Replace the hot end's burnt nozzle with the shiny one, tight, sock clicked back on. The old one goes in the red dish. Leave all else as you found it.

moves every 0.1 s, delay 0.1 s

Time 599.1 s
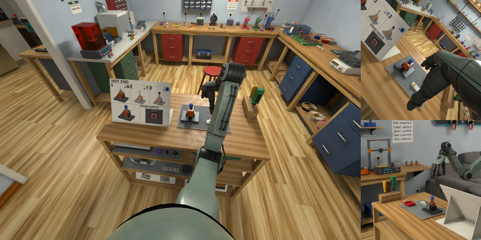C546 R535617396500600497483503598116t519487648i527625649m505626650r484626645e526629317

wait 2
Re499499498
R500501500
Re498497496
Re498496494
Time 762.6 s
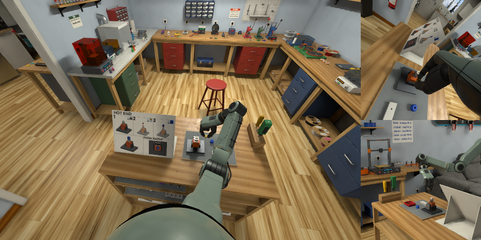C546 R536673387503600499403503526002t520541648i522570650m508553577r486551569e530635310

R482500508500484500500t501511497i501489497m500501499r500501499
R483501508500483500500
R485503507500483500500m500500499
R487505506500484500500t501509498i501491497r500500499
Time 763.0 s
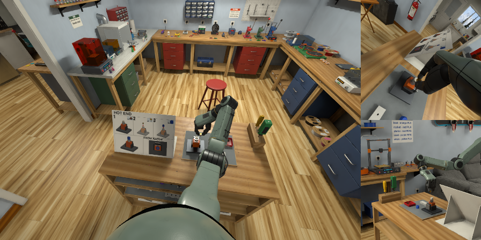C546 R528674390503600500400503500002t520542648i521570650m508554577r486552568e527628317

R491506504500487500500t501507498i501493497
R494507503500491500500t501505498i501495498
R497504501t501504499i501496499m500500501r500500501
R500501500500499500500t501506499i501494499m500499502r500499502
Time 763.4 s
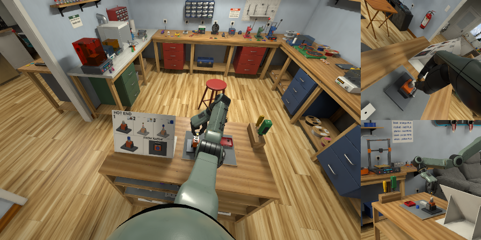C546 R524676392503600500402502483002t520541648i521570650m508554576r486552567e526622321

Rt501510497i501490497
Rt501511496i501489496m499500500r500500501
Rt501507498i501493498m500501499r500501499
R499501500t501506498i501494498
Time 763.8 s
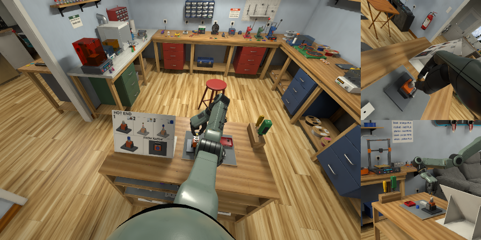C546 R524676392503600500402502482002t520541648i521570650m508553577r486551569e526622322

R499502500t501509497i501491497
R499502500t502511497i502489497m500500499
R500502500
R500503500t502512497i502489496r500500499
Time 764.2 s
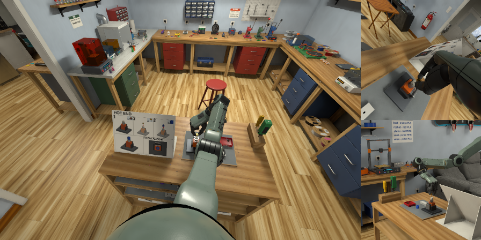C546 R524677392503600500402503482002t520541648i522570650m508554576r486552568e526622322

R500502500t501511497
R500503500t501509498i501491497
hold
R500503500t502511497i502490497
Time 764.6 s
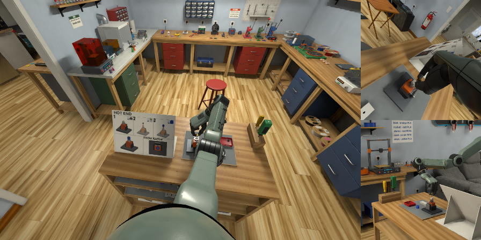C546 R524678392503600500402503482002t520541648i522570650m508554576r486552567e526622322

hold
Rt501510497i501490497
Rt501509498
Ri501491497
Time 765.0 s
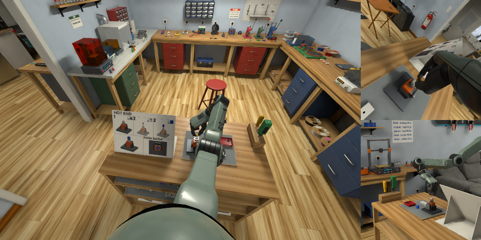C546 R524678392503600500402503482001t520542648i522570650m508554576r486552567e526622322

R499501499t502508498
R499499499t502507498
Rt502507498i501493498
R499499500t501506498
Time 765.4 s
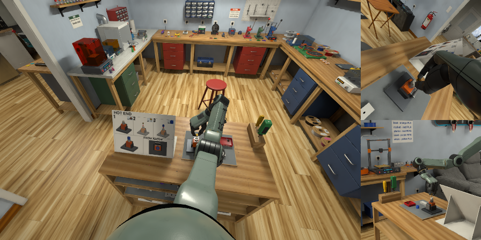C546 R524678392503600500402503482002t520541649i522570650m508554576r486552567e526623321

hold
R500500500
R500502500t501507498
R500502500t501509497i501491497
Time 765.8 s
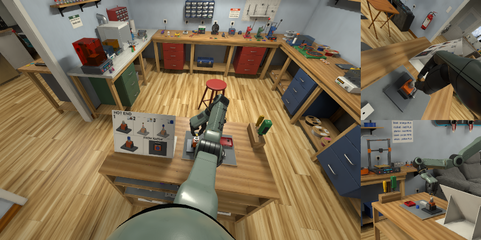C546 R524678392503600500402503482002t520541648i522570650m508554576r486552567e526623322

R500502499t501510497
R500502499i501490497
Rt501511497i501489497
Ri502488496
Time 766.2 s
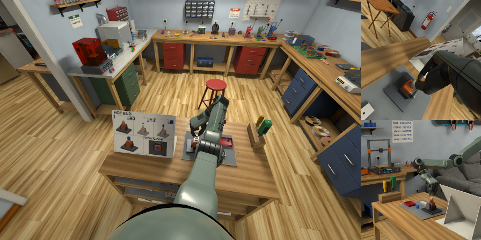C546 R524679392503600500402503482002t520542648i521570650m508554576r486552567e526623321

hold
Rt502510497i502490496
Rt501509498i501492498
R500501500
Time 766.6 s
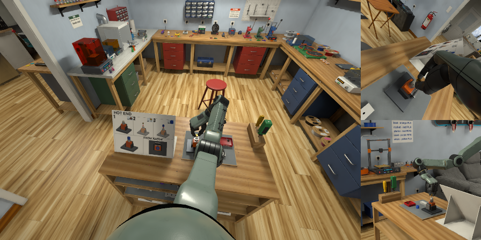C546 R524679392503600500402503482002t520541648i522570650m508554576r486552567e526623321

R500503500t501511497i501490497
R500503500t502509497
R500503500t501507498i501493497
R501503500t501505499i501495499r500500501
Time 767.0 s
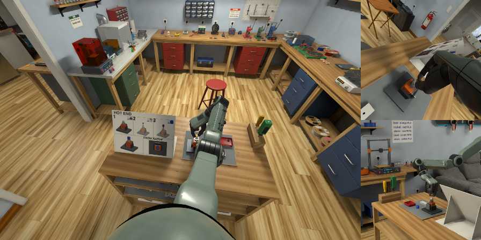C546 R524680392503600500402502482002t520541648i521570650m508554576r486552567e526623321

R501503500t501504499i501496499m500500502r500499502
R500502501t501508498i501493498
R500502501t501507498m500500501
Rt501505498i501495498
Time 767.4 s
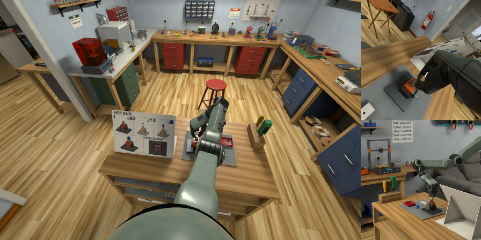C546 R524681392502600500402502482002t520541649i522570650m508554577r486551569e526622322

Rt501504499m500499501
Rt501505499r500500501
Rt501509498i501492498
Rt501513496i501489496r500501500
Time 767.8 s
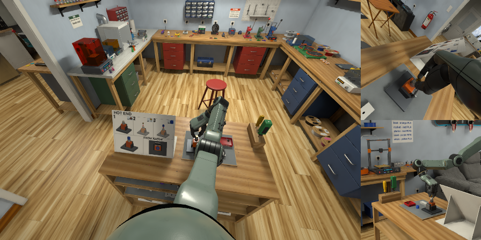C546 R524681392503600500402503482002t520541649i522570650m508553578r486551570e526622322

R500500499i501488496m500501498r500501499
R500501499500502500500t501511497r500501498
R500501500500509500500i502489497
R500500500500517500500m500500499
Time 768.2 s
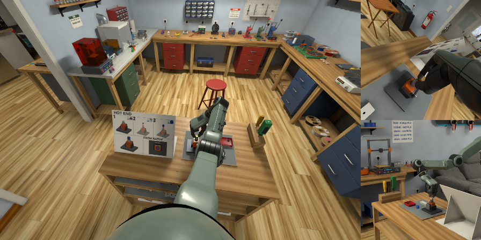C546 R524681392503600500401503486002t520542648i521570650m508554577r486552568e526625320

R500500500500524500500
R500501500501529500500t501509497i501491497
R500501499501533500500t502507498i501493498r500500499
R500500499500536500500t501505498i500495498r500499500
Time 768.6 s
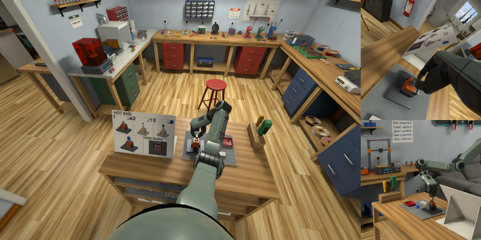C546 R525682392503600499403503525002t519541648i522570650m508554576r486552568e524639308

R501500500500538500500t501504499i500496499m500500502r500499501
R500500500500539500500m500499503r500499503
R500500499501539500500t502507498i501493498
R500500499501538500500t502509497i502491497m500500501r500500501
